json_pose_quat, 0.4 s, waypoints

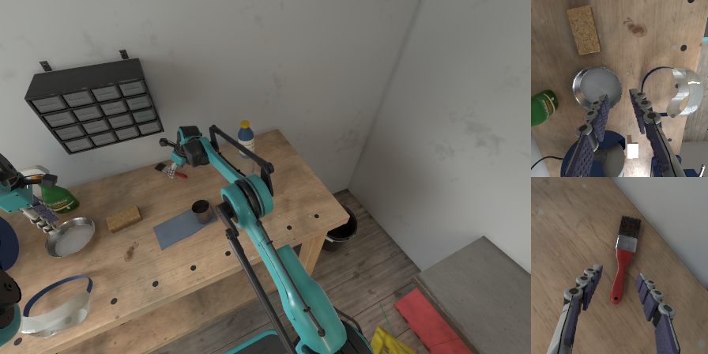R 867 8 44, 38 32 -87, 64 -77 0, 56. L 630 360 202, 0 0 -100, -99 -17 0, 35. Camera 50 -32 786, 61 -29 -74, -42 -91 0
{"right": {"position": [0.867, 0.008, 0.044], "rotation": [0.090, -0.909, -0.330, -0.240], "gripper": 0.056}, "left": {"position": [0.630, 0.360, 0.202], "rotation": [0.000, 0.764, -0.645, -0.001], "gripper": 0.035}}

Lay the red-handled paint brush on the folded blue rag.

{"right": {"position": [0.872, 0.008, 0.022], "rotation": [0.089, -0.908, -0.330, -0.242]}}
